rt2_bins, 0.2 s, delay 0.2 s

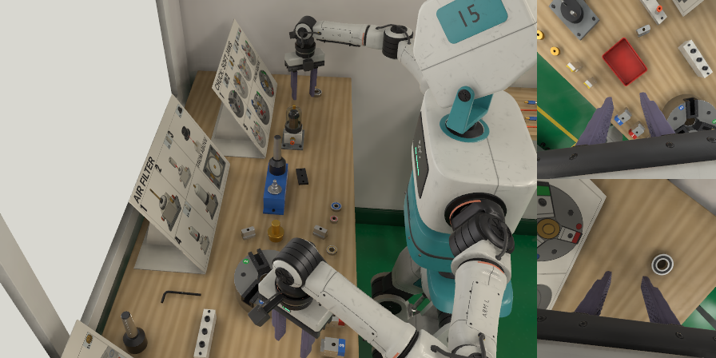R 451 -626 38, 0 0 -100, -91 -41 0, 56. L 390 412 188, 0 0 -100, 86 -51 0, 50. Base. Camera 365 896 1105, 10 -71 -70, -99 -13 -1

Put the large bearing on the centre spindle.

0 124 123 132 128 128 126 144 128 128 128 128 128 128 155 128 128 128
